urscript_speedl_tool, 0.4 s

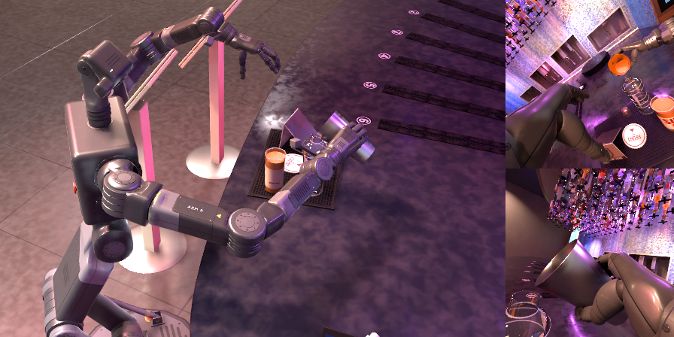R 316 1011 1469, 33 53 78, 58 -77 28, 65, tips 15 7 124, 21 88 125, 4 87 125, -13 87 121, -28 85 109. L 46 909 1685, 35 93 -10, -90 36 25, 96, tips 15 12 123, 21 -106 124, 4 -106 125, -13 -107 122, -28 -104 102. Camera 2239, 2 61 79, 100 -3 0

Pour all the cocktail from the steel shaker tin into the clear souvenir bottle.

speedl(in_tool([0.001, -0.001, -0.002, -0.01, -0.01, -0.01]), a=5) # right
rq_move(121) # right
set_thumb([0.000, 0.000, 0.000]) # right
set_index([0.000, 0.000, 0.000]) # right
set_middle([0.000, 0.000, 0.000]) # right
set_ring([0.000, 0.000, 0.000]) # right
set_little([-0.001, 0.004, -0.001]) # right
speedl(in_tool([0.000, 0.000, 0.000, 0.00, 0.00, 0.00]), a=5) # left
rq_move(0) # left
set_thumb([0.000, 0.000, 0.000]) # left
set_index([0.000, 0.000, 0.000]) # left
set_middle([0.000, 0.000, 0.000]) # left
set_ring([0.000, 0.000, 0.000]) # left
set_little([0.000, 0.000, 0.000]) # left
